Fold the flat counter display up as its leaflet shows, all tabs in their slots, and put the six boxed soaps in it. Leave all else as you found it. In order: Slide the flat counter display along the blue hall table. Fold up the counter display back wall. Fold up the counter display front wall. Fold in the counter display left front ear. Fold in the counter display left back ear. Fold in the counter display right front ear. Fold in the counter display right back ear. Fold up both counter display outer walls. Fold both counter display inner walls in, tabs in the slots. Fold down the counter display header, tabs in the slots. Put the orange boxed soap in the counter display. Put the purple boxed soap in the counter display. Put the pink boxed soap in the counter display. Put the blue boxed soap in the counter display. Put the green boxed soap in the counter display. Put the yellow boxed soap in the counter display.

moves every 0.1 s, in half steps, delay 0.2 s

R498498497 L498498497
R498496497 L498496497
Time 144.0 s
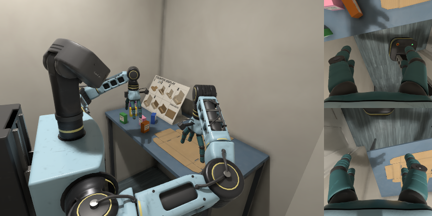C524 R540611405500600500455500589112t519434631i519566631m481566631r481434631e539588335 L466618498500600500545500411112t519566631i519434631m481434631r481566631e399595479

R499488498e500488503 L498488497e503492500
R500476497e498476501 L498476497e500478500
R500462497e498462501 L498462497e503464500
R499450496e500454503 L498448497e507462502
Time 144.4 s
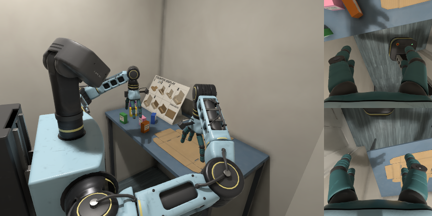C524 R540610405500600500455500589112t519434631i519566631m481566631r481434631e538587335 L466617498500600500545500411112t519566631i519434631m481434631r481566631e399595480

R498442497e498448504 L498442497e507454502
R498440497e498446504 L498440497e506450501
R498444497e500448503 L498444497e503448500
R499446496e498446501 L498444497e503448500
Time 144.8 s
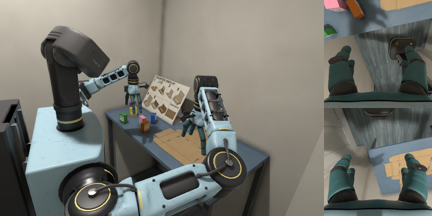C524 R539601405500600500455500589112t519434631i519566631m481566631r481434631e538580335 L466609498500600500545500411112t519566631i519434631m481434631r481566631e400588480

R500448497e500450503 L499448496e503452500
R500448497e500448503 L499448496e503452500
R499446498e500446503 L498446497e503450500
R498444497e500444500 L499444498e503448500
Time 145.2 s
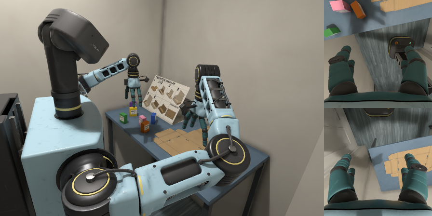C524 R540593405500600500455500589112t519434631i519566631m481566631r481434631e538571335 L466600498500600500545500411112t519566631i519434631m481434631r481566631e400579480

R499440496e498442501 L498440497e503444500
R499442496e498444501 L498442497e503446500
R499450496e500452500 L498450497e503452500
R498452497e500452503 L498452497e503456500
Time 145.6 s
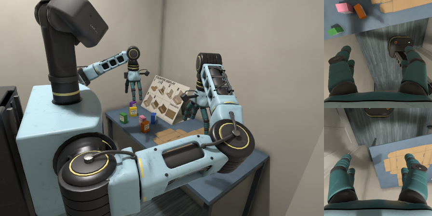C524 R540583405500600500455500589112t519434631i519566631m481566631r481434631e538562335 L466591498500600500545500411112t519566631i519434631m481434631r481566631e400570480

R498448497e500448503 L498448497e503452500
R499442498e500442503 L498440497e503446500
R499440496e498440501 L498440497e503444500
R499444496e498446501 L499444496e504450502
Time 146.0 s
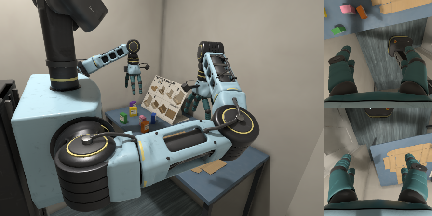C524 R540575405500600500455500589112t519434631i519566631m481566631r481434631e538554335 L466582498499600500545500411112t519566631i519434631m481434631r481566631e400562480

R499452496e498454501 L499452496e504456499
R500458497e500458503 L498456497e503462500
R499462498e500460500 L498462497e503466500
R498470497e502464499 L498470497e497464500
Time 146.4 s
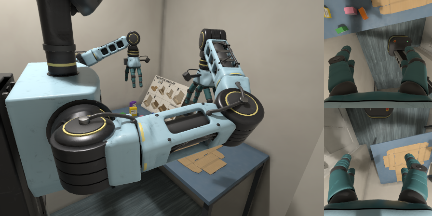C524 R540566405500600500455500589112t519434631i519566631m481566631r481434631e538545335 L466573498500600500546500411112t519566631i519434631m481434631r481566631e400552480

hold
hold
hold
hold
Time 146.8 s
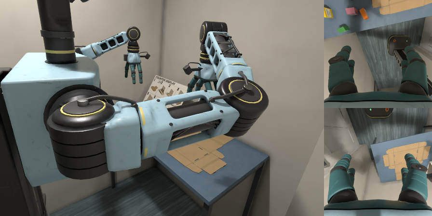C524 R540562405500600500455500589112t519434631i519566631m481566631r481434631e539539335 L466569498499600500545500411112t519566631i519434631m481434631r481566631e399546480

hold
B502505501
B506514503
B510524505
B514533507
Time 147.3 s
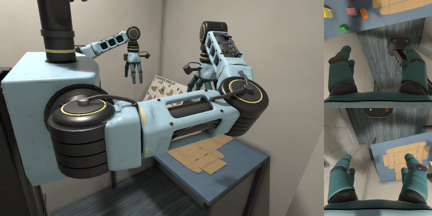C524 R539562406500600500455500589112t519434631i519566631m481566631r481434631e538538336 L466569499500600501546501411112t519566631i519434631m481434631r481566631e399546480

B517541509
B519547510
B521551511
B522554512
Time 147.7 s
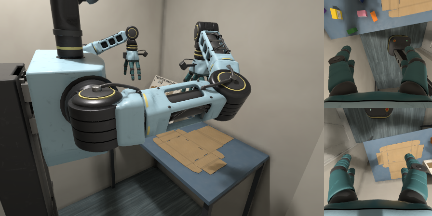C524 R537562426500600500452500588112t519434631i519566631m481566631r481434631e538538353 L461569517499600500548501412112t519566631i519434631m481434631r481566631e395546494

B523555512
B522555512
B521552511
B520547510
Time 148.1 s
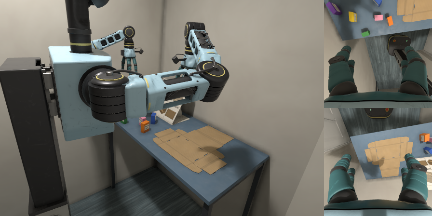C524 R532562455500600500449500586112t519434631i519566631m481566631r481434631e535538381 L453569544500600500551500414112t519566631i519434631m481434631r481566631e388546518

B517541509
B514534508
B510525505
B506515503
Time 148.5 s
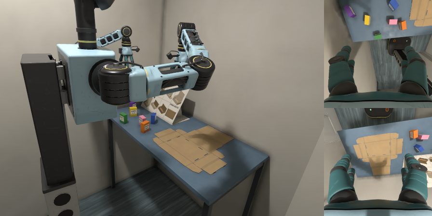C524 R527562480500600499447501585112t519434631i519566631m481566631r481434631e533538407 L445569566500600500553500415112t519566631i519434631m481434631r481566631e381546539

hold
hold
hold
hold
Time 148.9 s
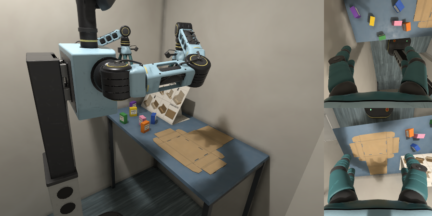C524 R525562486500600499446501584112t519434631i519566631m481566631r481434631e532539415 L443569572500600500554500416112t519566631i519434631m481434631r481566631e378546546

hold
hold
hold
hold
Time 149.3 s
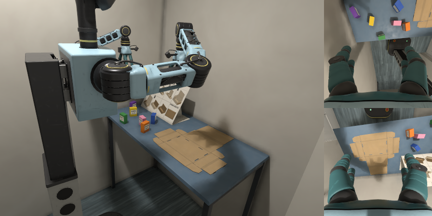C524 R525562485500600500446500584112t519434631i519566631m481566631r481434631e531538416 L443569571500600500554500416112t519566631i519434631m481434631r481566631e378546546

hold
hold
hold
hold
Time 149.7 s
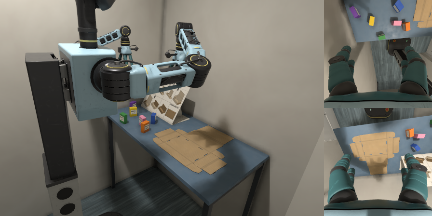C524 R525562485500600500446500584112t519434631i519566631m481566631r481434631e531538416 L443569571500600500554500416112t519566631i519434631m481434631r481566631e378546546

E497501
E479509
E449523
E416538
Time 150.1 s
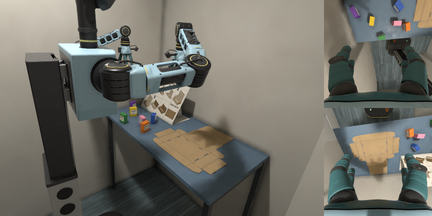C524 R525562486500600500446500584112t519434631i519566631m481566631r481434631e531538416 L443569571500600500554500416112t519566631i519434631m481434631r481566631e378546546

E393548
E387551
E400545
E430532
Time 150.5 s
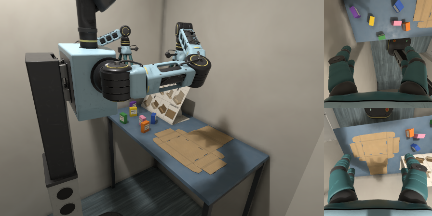C524 R525562485500600500446500584112t519434631i519566631m481566631r481434631e531538416 L443569571500600500554500416112t519566631i519434631m481434631r481566631e378546546

hold
hold
hold
hold
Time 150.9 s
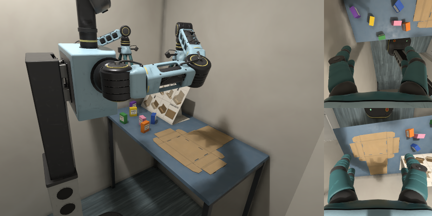C524 R525562485500600500446500584112t519434631i519566631m481566631r481434631e531538416 L443569571500600500554500416112t519566631i519434631m481434631r481566631e378546546

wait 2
R502498494503498503500t500501500i500499500m500499500r500501500 L502498494503504499500t500499500i500501500m500501500r500499500
R510498491520490516500t500505500i500495500m500495500r500505500e518502462 L521500491509518493500t500495500i500505500m500505500r500495500e499500502
R523498485537480531500t500511500i500489500m500489500r500511500e532508425 L544502486516536485500t500489500i500511500m500511500r500489500e499500502
R536498479554476539500t500512500i500489500m500489500r500511500e537526401 L564504483522552481500t500488500i500512500m500512500r500488500e507506505
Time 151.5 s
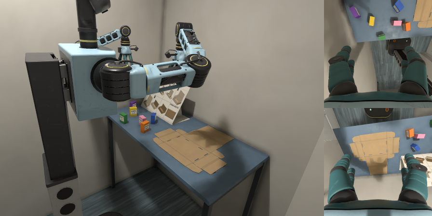C524 R525562485500600500446500584112t519434631i519566631m481566631r481434631e531538416 L443569571500600500554500416112t519566631i519434631m481434631r481566631e378546546

R548498475563476538500t500511500i500489500m500489500r500511500e530546398 L575504481527560478500t500489500i500511500m500511500r500489500e513518505
R558498475566478529500t500511500i500489500m500489500r500511500 L580508481527564480500t500489500i500511500m500511500r500489500
R565502475566482518500t500511500i500489500m500489500r500511500 L579514483526566482500t500489500i500511500m500511500r500489500
R568508472564486507500t500511500i500489500m500489500r500511500 L579520483525566486500t500489500i500511500m500511500r500489500
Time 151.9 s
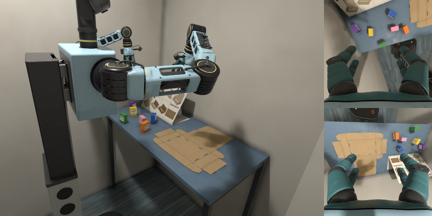C524 R530562484480595523439469573091t519447631i519554632m481554632r481446632e537542402 L452570570510599510532507405091t519553631i519446631m481446631r481554631e379547546

R571518469560492499500t500511500i500489500m500489500r500511500 L578524480525566490500t500489500i500511500m500511500r500489500
R574528468554496488500t500511500i500489500m500489500r500511500 L580530474526566495500t500489500i500511500m500511500r500489500
R577540467547500481500t500511500i500489500m500489500r500511500 L581534471524566498500t500488500i500511500m500511500r500489500
R578552469541502475500t500512500i500489500m500489500r500511500 L582540469522566504500t500488500i500512500m500512500r500488500
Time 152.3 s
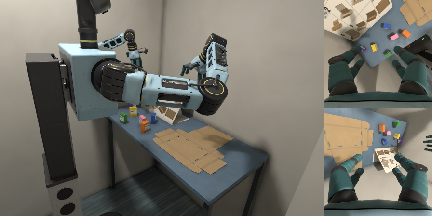C524 R541562481469579553437441551066t519460631i519542632m481542632r481458632e539553386 L466573568523596518496519402066t519540631i519458631m481458631r481542631e385553548

R576564473537506469500t500505499i500495499m500495499r500505499 L582546469521564506500t500495500i500505500m500505500r500495500
R575574477530508464500t500506499i500495499m500495499r500506499 L584552469522562508500t500494500i500505500m500505500r500495500
R574582479524512460500t500506500i500494500m500494500r500506500 L585558468524562511500t500494500i500506500m500506500r500494500
R572592478517514459500t500504500i500495500m500495500r500505500e476530455 L587564466523560513500
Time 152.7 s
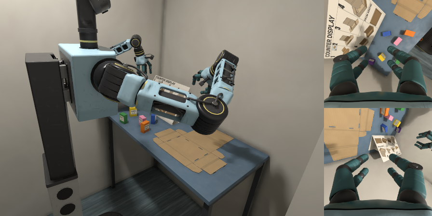C524 R554570477478566572430438535041t519473631i519531632m481531632r481469632e536562373 L480579563528594520460531414041t519527631i519470632m481470632r481530632e395561549

R573598480512518457500t500504500i500495500m500495500r500505500 L587570466525560514500t500494500i500506500m500506500r500494500
R573602480507520458500t500505500i500495500m500495500r500505500 L589578467525560514500t500494500i500506500m500506500r500494500
R572606480505522457500i500495500m500495500r500505500 L587584468527560512500t500494500i500506500m500506500r500494500
R570606479501522458500t500505500i500495500m500495500r500505500 L586590470529560513500t500494500i500506500m500506500r500494500
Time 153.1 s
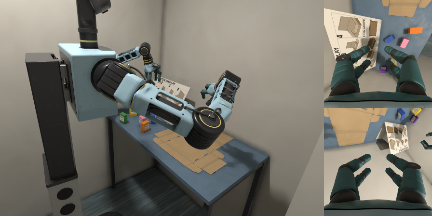C524 R567584474497559580419451534032t519478631i519526631m481526631r481475631e532568364 L494590559529593522431536437030t519521631i519475632m481475632r481525632e407567548

R568606478498524461500t500505500i500495500m500495500r500505500 L583594471530560511500t500494500i500506500m500506500r500494500
R566606478494524464500t500505500i500495500m500495500r500505500 L581600472532562512500t500494500i500506500m500506500r500494500
R563606479493524467500t500505500i500495500m500495500r500505500 L578604474532564512500t500494500i500506500m500506500r500494500
R559606479489524472500t500505500i500495500m500495500r500505500 L571606475534566511500t500494500i500506500m500506500r500494500
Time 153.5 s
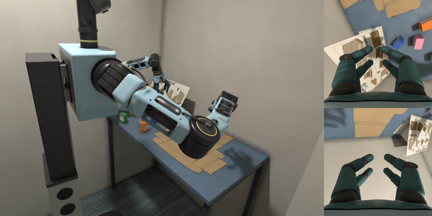C524 R580602471521556580415470543020t519484631i519520631m481520631r481480631e528573361 L509604554529592526412536471016t519513632i519482632m481482632r481518632e419572545

R555606480487524478500t500505500i500495500m500495500r500505500 L567608476536568511500t500494500i500506500m500506500r500494500
R548606480484526486500t500505500i500495500m500495500r500505500 L557610479536570511500i500506500m500506500r500494500
R541608481482528491500t500505500i500495500m500495500r500505500 L550610480538572512500i500506499m500506499r500494499
R533610485479528499500t500504500i500495500m500495500r500505500 L540608483538572512500t500499499
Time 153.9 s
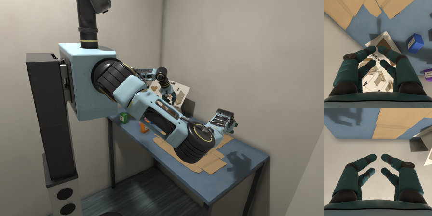C524 R592620468540555574417487555008t519490631i519515631m481515631r481486631e526579364 L523622550533589532406531512002t519506632i519488632m481488632r481512632e428576540

R526610486475530504500t500503500i500495500m500495500r500505500 L533606487537572514500t500491495i500514493m500513493r500487493
R516608491472532511500i500495500m500495500r500505500 L523600489537570514500t500480488i500530481m500528482r500472482
R508600495474532514500i500495500m500495500r500505500 L515592495536564513500t500471479i500541465m500540466r500460466
R501570498481524512500t500509496i500487494m500488494r500512494 L505564498524546509500t500470476i500543460m500541462r500459462
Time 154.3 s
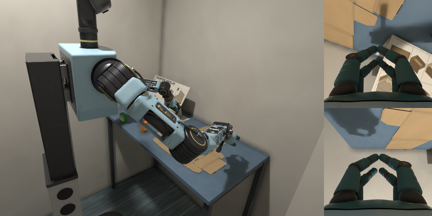C524 R599638464551561561426496567000t519495631i519509631m481509631r481491631e524586373 L531640548540585535417516554000t519504631i519492631m481493631r481506631e434580535

Rt500520488i500471481m500472482r500528482 L500536500
Rt500528480i500461468m500462468r500538468
Rt500531475i500457459m500458460r500542460 L496502500502502501500t500472478
Rt500530477i500457460m500459461
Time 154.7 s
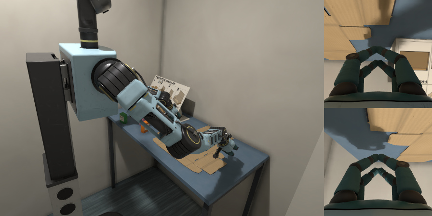C524 R600652463555570546436500577000t519496631i519507631m481505631r481495631e522589382 L534652547545582536436501577000t519502629i519493631m481495630r481504630e436582532

R498498499500502500500r500541461
hold
hold
hold
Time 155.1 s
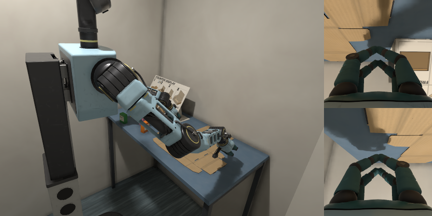C524 R600652463555571545437500578000t519498630i519506631m481505630r481496630e522590383 L533652547545582536437500578000t519502629i519493631m481495630r481504630e436582532

hold
hold
R494498498 L496498499
R494496498
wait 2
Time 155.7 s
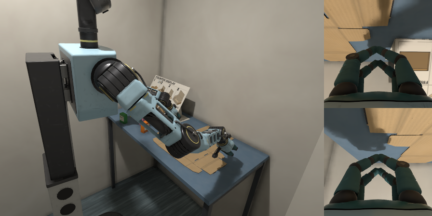C524 R600652463555571544437500578000t519498630i519506631m481505630r481496630e522590383 L533652547545582536437500578000t519502629i519493631m481495630r481504630e436582532

hold
R497530503 L496530500e511504489
R496558505 L495558502e517514477
R496564505 L495564502e519516473
R496548500 L496548500
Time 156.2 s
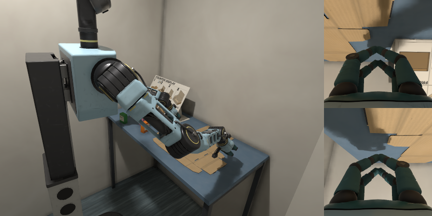C524 R600652463555571544437500578000t519498630i519506631m481505630r481496630e522590383 L533653547545582536437500578000t519502629i519493631m481495630r481504630e436583532

R487526495 L489526489
R471512487 L481510476
R452502463 L463504450
R434502437 L446502427
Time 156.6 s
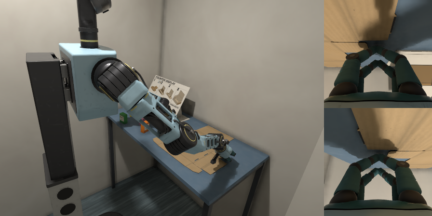C524 R599662464555571545437500578000t519498630i519506631m481505630r481496630e520591389 L533662547545582536437500578000t519502629i519493631m481495630r481504630e438585529

R427502421 L436502414
R424502418 L436502410
R428502420 L437502412
R430502425 L440502416
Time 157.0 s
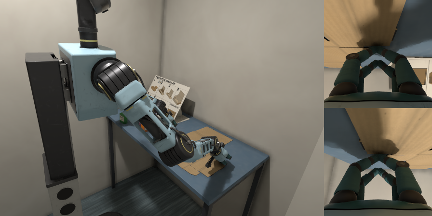C524 R591662456555570544437500578000t519498630i519506631m481505630r481496630e516595375 L526662537545582536437500578000t519502629i519493631m481495630r481504630e432587530

R437502428 L443502423
R442502431 L446502428e477512500
R447502437 L451502437
R453502444 L455502443
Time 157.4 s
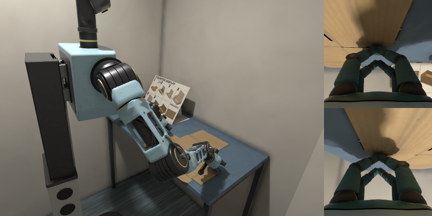C524 R580662443556570544438500578000t519498630i519506631m481505630r481496630e510594359 L516662523545582536437500578000t519502629i519493631m481495630r481504630e425590531

R458502452 L461502451
R466502460 L467502458
R476502474 L478502473500502500500
hold
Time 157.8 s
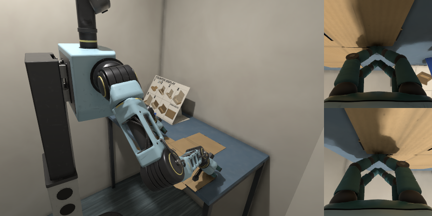C524 R572662433555570544437500578000t519498630i519506631m481505630r481496630e505592349 L509662514545582536437500578000t519502629i519493631m481495630r481504630e422592530

hold
hold
L496502499
hold
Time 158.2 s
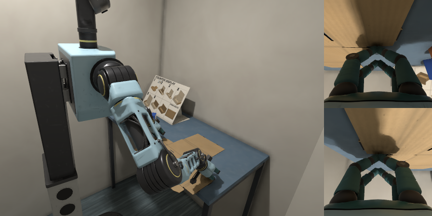C524 R570662430555570544437500578000t519498630i519506631m481505630r481496630e504590346 L506662511545582536438500578000t519502629i519493631m481495630r481504630e421593530

R499494497 L497496501
R505482498 L498482506
R494468500t500526481i500460465m500462466r500538466 L504464512488504498500t500475481i500540466m500537467r500463467
R464458504t500513491i500475483m500477484r500523484 L511446515469510491500t500489492i500524484m500521485r500479485
R423460506501500498500t500492500i500501497m500503498r500497498 L530450511451516484500t500509500i500498498m500496499r500504499
